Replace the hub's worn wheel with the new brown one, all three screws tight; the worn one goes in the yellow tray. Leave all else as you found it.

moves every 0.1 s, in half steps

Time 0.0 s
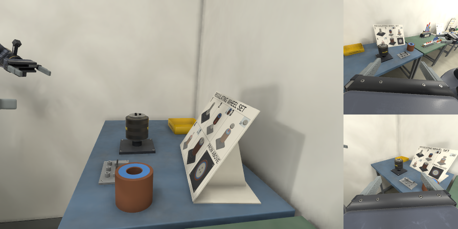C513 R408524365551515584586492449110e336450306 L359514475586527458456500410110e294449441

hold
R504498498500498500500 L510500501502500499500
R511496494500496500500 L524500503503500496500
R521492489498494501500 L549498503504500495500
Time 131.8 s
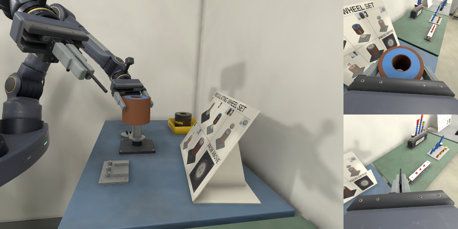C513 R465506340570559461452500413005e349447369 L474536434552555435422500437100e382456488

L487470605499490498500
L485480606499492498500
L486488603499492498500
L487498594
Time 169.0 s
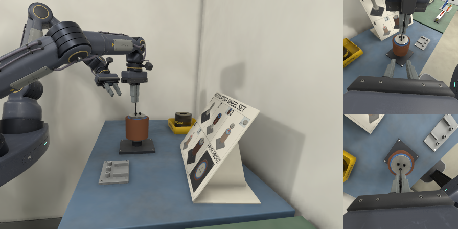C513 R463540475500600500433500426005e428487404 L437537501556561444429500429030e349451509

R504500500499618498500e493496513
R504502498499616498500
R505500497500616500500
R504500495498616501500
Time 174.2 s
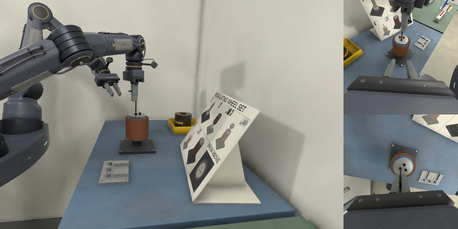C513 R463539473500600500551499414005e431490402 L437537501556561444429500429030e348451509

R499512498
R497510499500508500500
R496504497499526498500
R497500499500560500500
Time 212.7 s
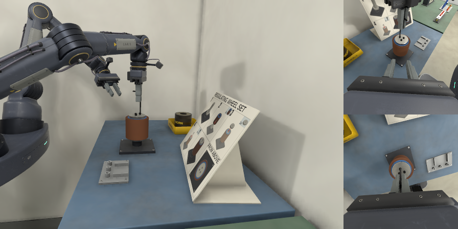C513 R468539472500600500482500402005e430489404 L437537501556561444429500429030e349451509

R500506504500620500500
R502508504500618500500
R504508503500616500500
R504508500500620500500e499502510
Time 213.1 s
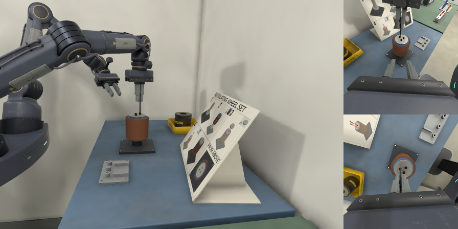C513 R468539473500600500413500451005e427487406 L437537501556561444429500429030e349451509

R506508499500620500500
R505508497500618500500
R507508496500618500500
R506508494498618501500
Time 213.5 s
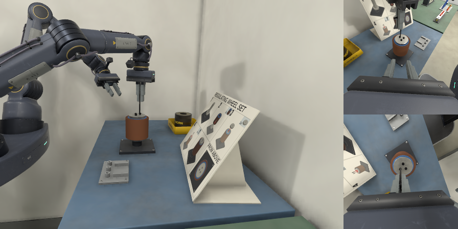C513 R470539473499600501407499536005e426486408 L437537501556561444429500429030e349451509

R505508493497616499500
R504508491497618499500e496496502
R503508489499620498500e499496498
R501508490500618500500
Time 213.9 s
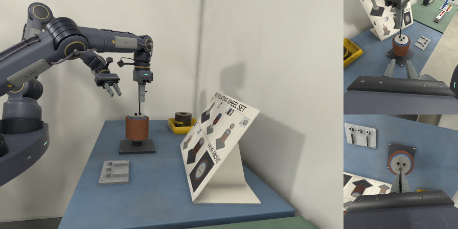C513 R471539473500600501458499591005e425485409 L437537501556561444429500429030e349451509

R500508488498618501500
R499508489497616499500
R496508489497618499500
R494508489498620501500
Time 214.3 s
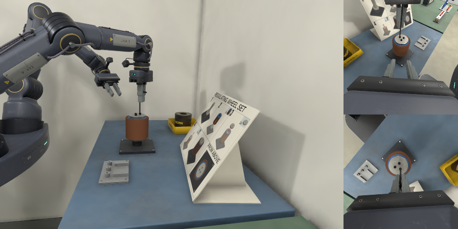C513 R471539471500600501553499585005e422481409 L437537501556561444429500429030e348451509

R494508489498618501500
R493508492498618501500e493492504
R492508493498616501500e494492506
R493508495498610501500e490492507
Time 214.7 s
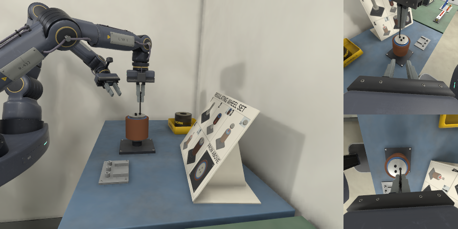C513 R470539470500600501597499525005e420478409 L437537501556561444429500429030e348451509

R493508495498570501500
R495508496498524501500
hold
hold
R498496496
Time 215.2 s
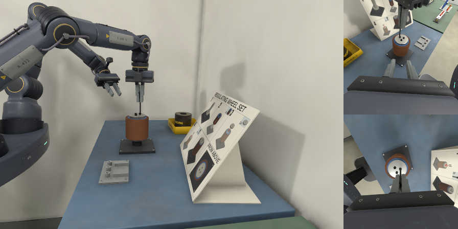C513 R469539470501600501600500495005e419477409 L437537501556561444429500429030e349451509

R498486496498494501500
R497482499498454501500
R497486499500410500500
R498490501500390500500
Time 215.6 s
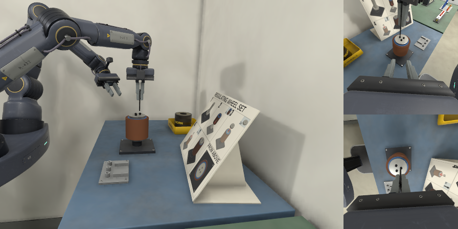C513 R469537470500600500595500530005e419478410 L437537501556561444429500429030e348451509

R499490503500390500500
R497490504500388500500
R497492504500386500500
R496492505500386500500e512514498
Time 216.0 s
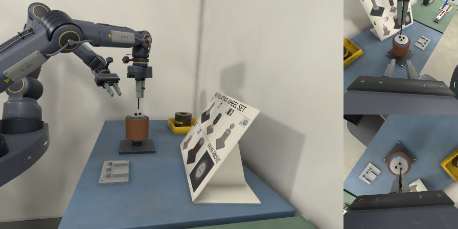C513 R469535472500600500541500591005e421480410 L437537501556561444429500429030e348451509

R494492506500386500500e512514498
R494490506500388500500e505512502
R491492505500386500500e505510502
R489492504500386500500
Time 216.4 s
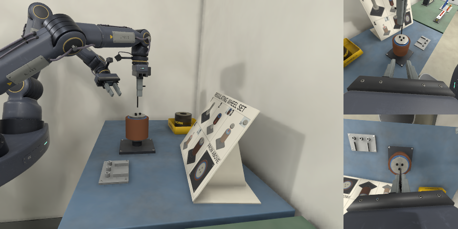C513 R468533473500600500467500594005e423482410 L437537501556561444429500429030e348451509

R489492504500388500500
R489490504500386500500
R488490502500386500500
R487492500500388500500
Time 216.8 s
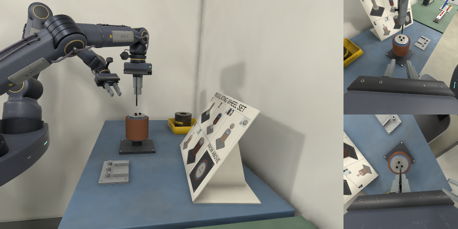C513 R466532475500600500407500537005e423483409 L437537501556561444429500429030e348451509

R488492500500386500500
R487492498500386500500e510508493
R489494497500388500500e510510490
R492496493500386500500e509508491
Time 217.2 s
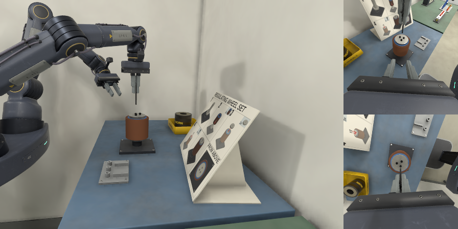C513 R464530475500600500417500445005e425484408 L437537501556561444429500429030e349451509

R492496493500388500500e507506492
R494498494500388500500e509508491
R498498492500386500500
R500498491500386500500
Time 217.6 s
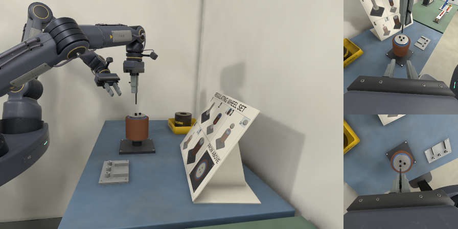C513 R463530474500600500476500403005e427485406 L437537501556561444429500429030e349451509

R497498490500390500500
R498500492500416500500
R499498494500442500500
R498498496500472500500
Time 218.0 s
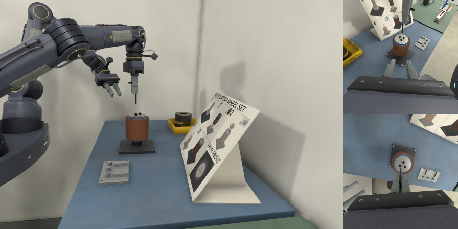C513 R463530473500600500549499413005e428486404 L437537501556561444429500429030e349451509

R499498498500492500500
hold
hold
hold
